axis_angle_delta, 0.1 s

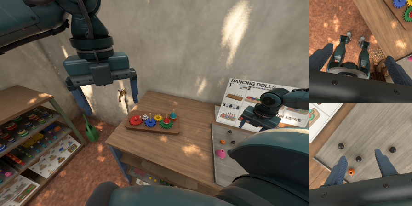R 221 -597 124, 0 -17 -99, -97 -22 4, 59. L 352 -14 377, 0 0 -100, 0 -100 0, 110. Base. Camera 109 -33 550, 72 -30 -62, -39 -92 0

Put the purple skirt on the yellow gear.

right position: -2.8 -4.1 -0.4; rotation: -0.23 -0.04 -0.97 7.7; gripper: 5.6
left position: 0.0 0.0 0.0
